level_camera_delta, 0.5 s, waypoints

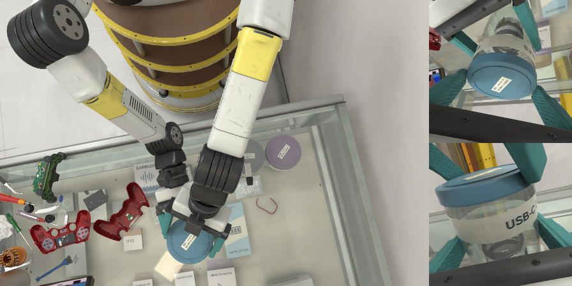R -62 908 -95, 27 18 -94, -96 0 -28, 101. L -63 820 -86, -25 80 -54, 91 0 -42, 106. Camera 974, -1 99 16, 100 1 0

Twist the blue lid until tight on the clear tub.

R500500500499498500479 L500501500500524500474
